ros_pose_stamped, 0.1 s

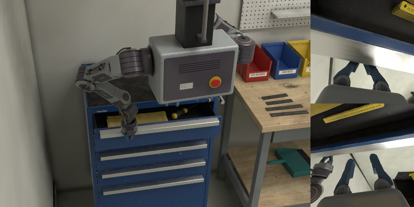R 303 -28 207, -25 16 -95, -6 -99 -15, 36. L 254 195 81, 19 -1 -98, -7 -100 0, 0. Base. Camera -1368 526 1363, 80 -23 -55, -27 -96 1
right_pose: {position: {x: 0.3028, y: -0.0278, z: 0.2065}, orientation: {x: -0.988, y: 0.022, z: 0.127, w: 0.081}}
right_gripper: {position: 0.0360}
left_pose: {position: {x: 0.2541, y: 0.1952, z: 0.0812}, orientation: {x: 0.995, y: -0.035, z: 0.098, w: 0.004}}
left_gripper: {position: 0.0000}
base: {forward: 0.0000, left: 0.0000, turn_left: 0.000}

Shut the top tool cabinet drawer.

right_pose: {position: {x: 0.3039, y: -0.0277, z: 0.2067}, orientation: {x: -0.988, y: 0.022, z: 0.127, w: 0.081}}
left_pose: {position: {x: 0.3182, y: 0.1910, z: 0.0842}, orientation: {x: 0.994, y: -0.033, z: 0.103, w: 0.004}}
left_gripper: {position: 0.0005}
